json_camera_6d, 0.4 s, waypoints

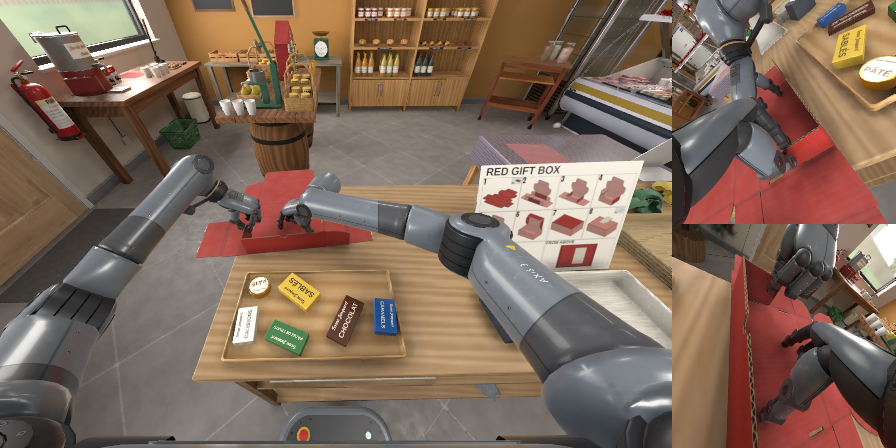R -132 18 742, -1 69 72, -89 -34 31, 68, tips 17 -12 121, 29 102 124, 6 44 75, -13 40 67. L -260 13 697, 0 70 71, -99 10 -9, 1, tips 16 -24 124, 23 -38 120, 6 -45 63, -14 -43 56. Base. Head 0 46. Camera 1379, 0 -70 -72
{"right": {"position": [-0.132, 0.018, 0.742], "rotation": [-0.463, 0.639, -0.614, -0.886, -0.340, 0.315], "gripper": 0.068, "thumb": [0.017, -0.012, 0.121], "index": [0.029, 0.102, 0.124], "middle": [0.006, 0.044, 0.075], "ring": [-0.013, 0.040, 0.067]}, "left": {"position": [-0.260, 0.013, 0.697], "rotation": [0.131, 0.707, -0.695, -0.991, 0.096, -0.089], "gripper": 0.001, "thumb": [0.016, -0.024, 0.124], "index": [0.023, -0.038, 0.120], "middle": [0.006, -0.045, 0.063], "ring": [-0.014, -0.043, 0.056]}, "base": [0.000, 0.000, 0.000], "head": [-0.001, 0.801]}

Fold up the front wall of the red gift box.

{"right": {"position": [-0.130, 0.027, 0.750], "rotation": [-0.464, 0.638, -0.614, -0.886, -0.330, 0.326], "gripper": 0.053, "thumb": [0.019, -0.008, 0.122], "index": [0.028, 0.090, 0.127], "middle": [0.006, 0.044, 0.075], "ring": [-0.013, 0.040, 0.067]}, "left": {"position": [-0.263, 0.014, 0.707], "rotation": [0.130, 0.712, -0.690, -0.991, 0.099, -0.085], "gripper": 0.000, "thumb": [0.016, -0.043, 0.119], "index": [0.022, -0.025, 0.111], "middle": [0.006, -0.045, 0.063], "ring": [-0.013, -0.042, 0.057]}, "base": [0.000, 0.000, 0.001], "head": [0.000, 0.801]}
